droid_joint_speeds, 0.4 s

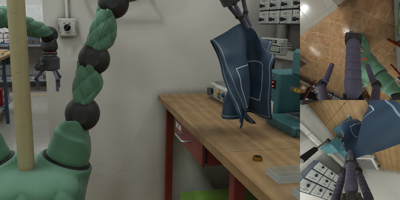R joints 99 -7 -5 64 8 76 82, -4 -738 1265, 1 -53 -85, 0 85 -53, 4. L joints -33 27 11 82 -18 73 40, 493 -49 974, 0 0 -100, 0 -100 0, 102. Torso joints 62. Camera -1183 -184 1269, 96 -18 -21, -18 -98 1

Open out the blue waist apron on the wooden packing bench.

[0.62, 0.14, 0.02, -0.11, 0.48, 0.11, -0.49, 1.00, 0.00, 0.00, 0.00, 0.00, 0.00, 0.00, 0.00, 0.00, 0.000]
